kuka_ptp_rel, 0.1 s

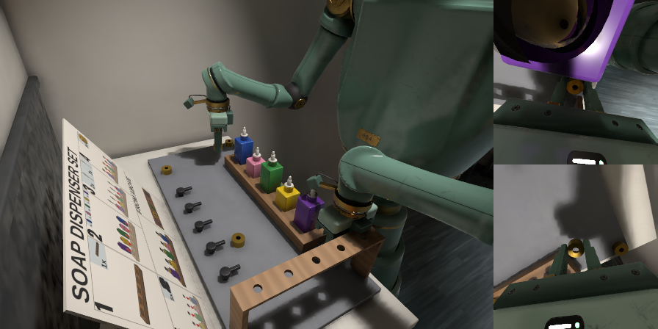R joints 9 19 3 105 77 -145 80, 380 -343 65, 1 0 -100, -34 -94 0, 29. L joints 50 34 -89 112 -162 99 140, 310 120 28, 0 0 -100, -100 0 0, 29. Torso joints 450. Base. Camera 687 368 493, -42 -73 -54, -88 48 4

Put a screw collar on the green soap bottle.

R: PTP_REL {A1 1.56, A2 4.06, A3 -3.98, A4 1.50, A5 6.61, A6 -1.78, A7 4.50}
R: GRIP(0.2)
L: GRIP(0.0)
